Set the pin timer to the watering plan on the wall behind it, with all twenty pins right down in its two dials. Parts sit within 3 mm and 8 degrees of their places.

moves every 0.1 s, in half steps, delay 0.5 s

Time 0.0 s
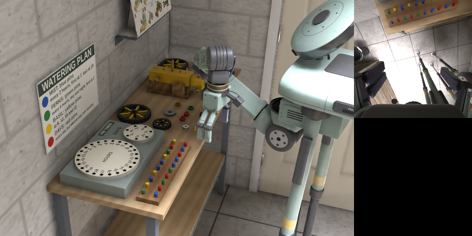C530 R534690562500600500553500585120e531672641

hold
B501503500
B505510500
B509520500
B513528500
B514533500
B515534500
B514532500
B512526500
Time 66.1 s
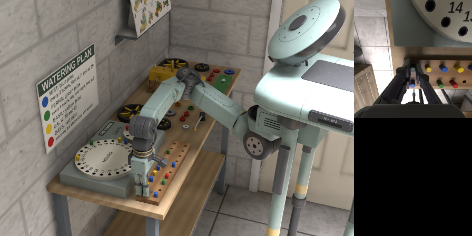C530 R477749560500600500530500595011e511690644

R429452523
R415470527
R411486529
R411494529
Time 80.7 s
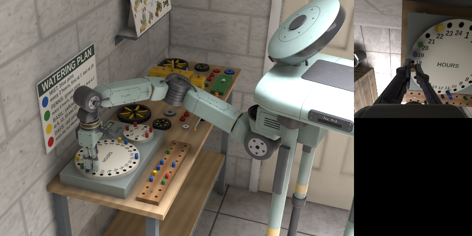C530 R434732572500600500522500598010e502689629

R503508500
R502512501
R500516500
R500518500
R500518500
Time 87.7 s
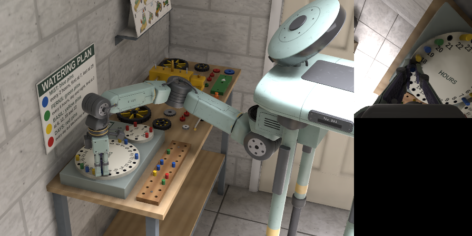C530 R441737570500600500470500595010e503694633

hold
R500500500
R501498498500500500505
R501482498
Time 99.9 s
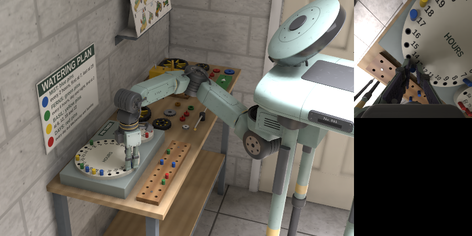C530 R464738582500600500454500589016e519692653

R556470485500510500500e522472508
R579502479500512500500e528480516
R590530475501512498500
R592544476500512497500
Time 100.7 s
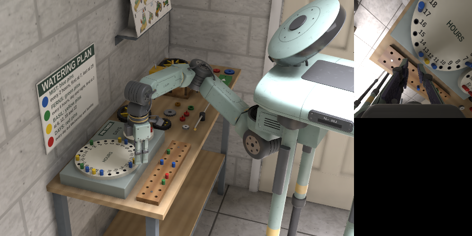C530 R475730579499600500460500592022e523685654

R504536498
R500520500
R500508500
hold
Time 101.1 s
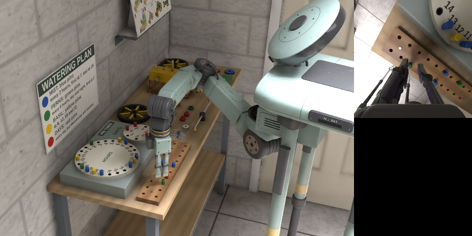C530 R492741575499600500468499595022e527687658

R500500500
hold
hold
R500500500500500500478
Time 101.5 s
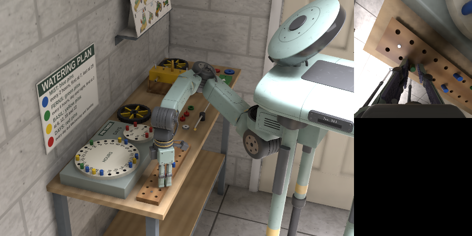C530 R494749574500600500470500595022e526690659

hold
hold
hold
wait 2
R500492500
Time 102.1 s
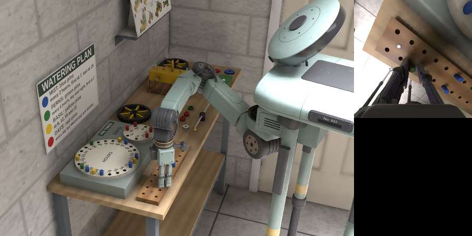C530 R494749574500600500469500595018e526691659

R500476500
R494458500
R483440501
R465438504
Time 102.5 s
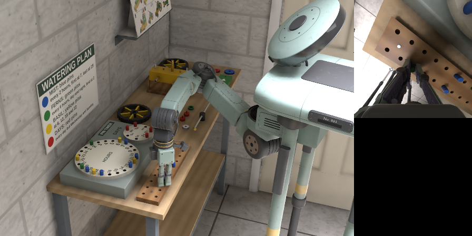C530 R494749574500600500469500595010e526691659

R446446504
R434462506
R425472507e478486473
R423480507
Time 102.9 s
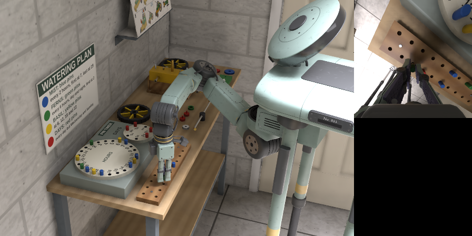C530 R493743574500600499469500595010e526689659

R424484505502502501500
R424494505
R428506507
R446514504
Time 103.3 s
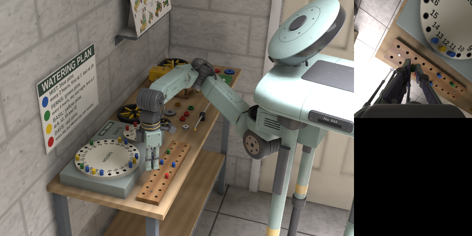C530 R481732575500600499469501595010e524685655

R475518502
R494516500
R500510500
R500504500
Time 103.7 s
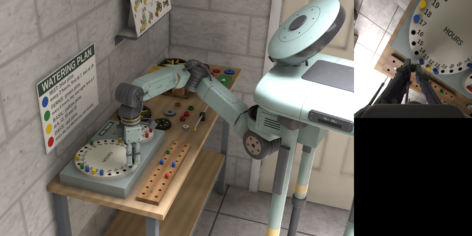C530 R465730577501600500470500595010e518684649

hold
hold
R500504500
R500506500
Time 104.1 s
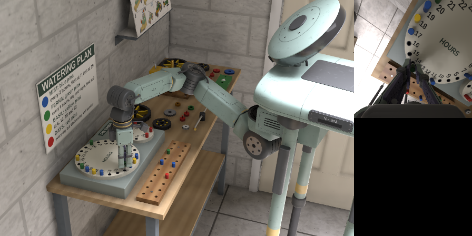C530 R460733577500600500470500595010e515686647

R500512500
R500516500
R500518500
R500518500
hold
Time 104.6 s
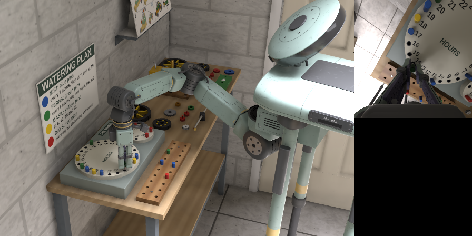C530 R460733577500600500470500595010e515687647

hold
hold
R500500500500500500510
R500500500500500500507
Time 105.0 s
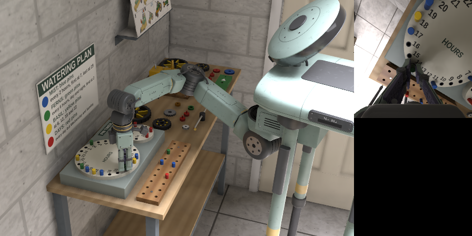C530 R460737577500600500470500595010e515688648

hold
hold
R500492500500500500504
R500474500
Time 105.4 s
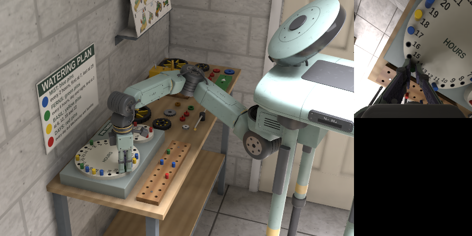C530 R460738577500600500470500595010e515689648

R513462501500506500500
R536460505500518500500
R557472510500530500500
R573492513500534500500
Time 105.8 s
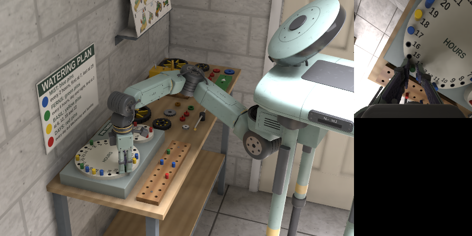C530 R460738577500600500470500595017e515689648

R583510514500534500500
R588518515500534500500
R586524514500534497500e547500538
R582530513500534497500e535524539
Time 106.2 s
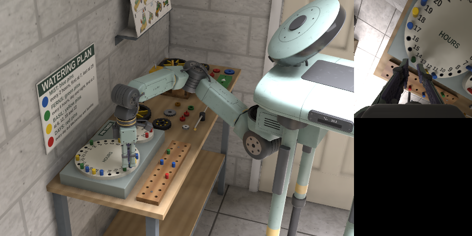C530 R465730578500600500479500598021e517685648

R569544509498534499500e528530535
R552558508498534499500
R532560506500524497500
R514552502500512497500
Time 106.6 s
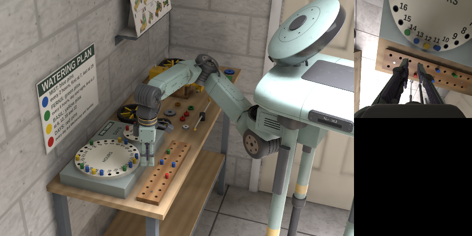C530 R482732581499600500503500600021e528682656

R503536500
R500520500
hold
R500502500
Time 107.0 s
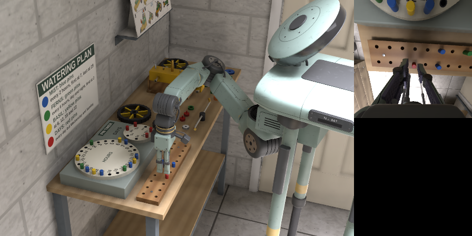C530 R495742583499600500527500596021e535686663

hold
hold
hold
R500500500500500500479
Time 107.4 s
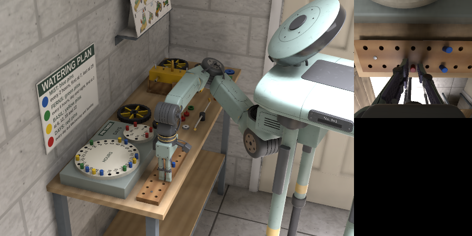C530 R496749583500600500530500595021e535689664

hold
hold
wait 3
R500490500
R500476500
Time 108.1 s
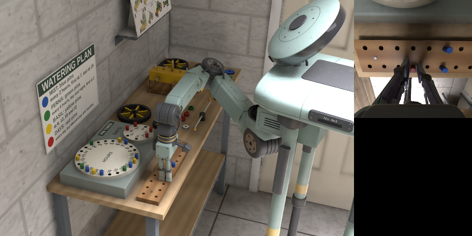C530 R496749583500600500530500595015e535689665

R495458506
R488440516
R476436534
R460446558
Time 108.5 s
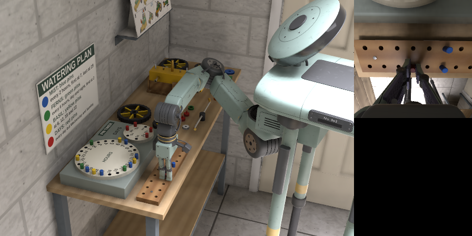C530 R496749583500600500530500595010e535689665

R447462576
R444476583
R442486585
R439490585
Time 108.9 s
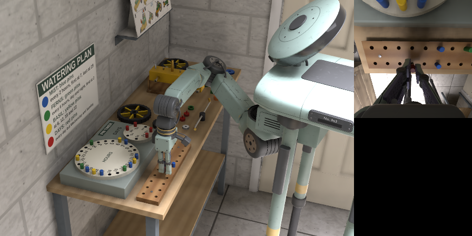C530 R495741584500600500530500595010e537686665

R439492585
R438494587e505504504
R445498579
R451506572
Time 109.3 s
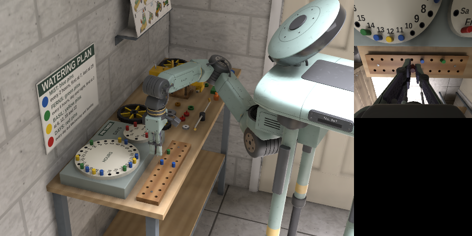C530 R485732599501600499530501595010e541687668

R465514549
R484518521
R497516503
R501512498
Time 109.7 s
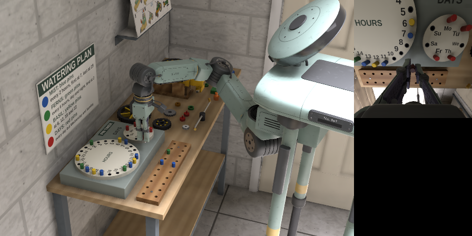C530 R473730617501600499530501595010e543690669

hold
R498502499
hold
hold
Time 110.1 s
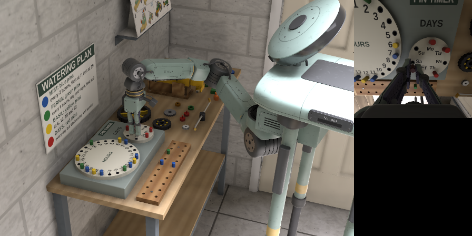C530 R466732628501600500530500595010e542692670

hold
R500502500
R500506500
R500512500
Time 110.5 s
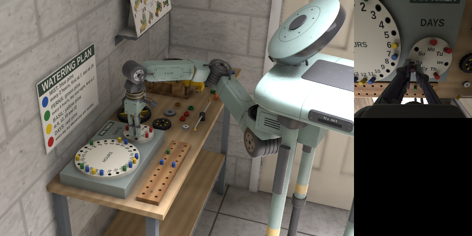C530 R466733627500600500530500595010e543692670

R500516500
R500518500
R500518500
hold
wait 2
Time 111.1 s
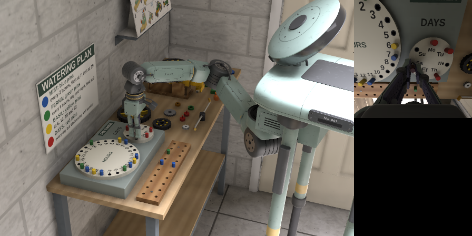C530 R465735627500600500530500595010e542693670

R500500500500500500510
R500500500500500500507
hold
hold
